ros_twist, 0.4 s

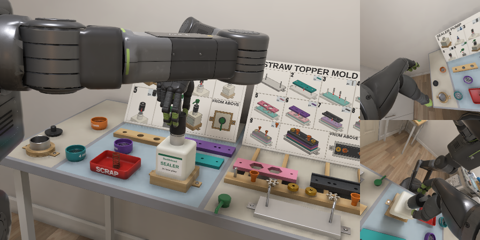R 357 -410 183, 0 0 -100, -91 42 0, 54, tips 15 12 124, 24 81 125, 6 82 125, -10 41 66, -21 39 59. L 497 -82 472, 0 0 -100, -100 0 0, 96, tips 15 12 123, 21 -106 124, 4 -106 125, -13 -107 122, -28 -104 102. Camera -523 -413 516, 93 0 -36, 2 -100 5

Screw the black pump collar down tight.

right_twist: {linear: {x: 0.001, y: 0.001, z: 0.000}, angular: {x: 0.00, y: 0.00, z: 0.00}}
right_gripper: {position: 0.044}
right_thumb: {thumb_x: 0.000, thumb_y: 0.015, thumb_z: 0.000}
right_index: {index_x: 0.000, index_y: -0.012, index_z: 0.000}
right_middle: {middle_x: 0.000, middle_y: -0.013, middle_z: 0.000}
right_ring: {ring_x: 0.000, ring_y: 0.000, ring_z: 0.000}
right_little: {little_x: 0.000, little_y: 0.000, little_z: 0.000}
left_twist: {linear: {x: 0.000, y: 0.000, z: 0.000}, angular: {x: 0.00, y: 0.00, z: 0.00}}
left_gripper: {position: 0.096}
left_thumb: {thumb_x: 0.000, thumb_y: 0.000, thumb_z: 0.000}
left_index: {index_x: 0.000, index_y: 0.000, index_z: 0.000}
left_middle: {middle_x: 0.000, middle_y: 0.000, middle_z: 0.000}
left_ring: {ring_x: 0.000, ring_y: 0.000, ring_z: 0.000}
left_little: {little_x: 0.000, little_y: 0.000, little_z: 0.000}
